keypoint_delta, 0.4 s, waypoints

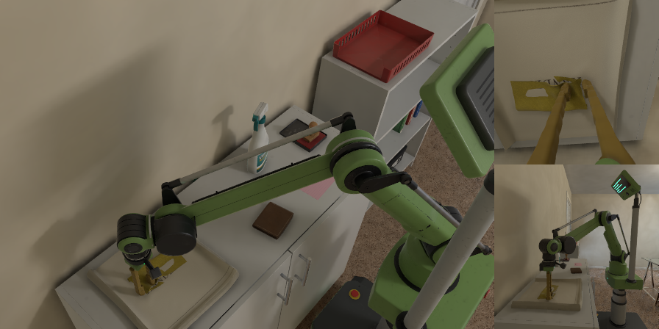R -243 1238 659, -1 100 0, -57 0 -82, 24. Camera 1258, 3 74 67, 100 -4 0

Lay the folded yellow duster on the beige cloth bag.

R508451500510499543465499477
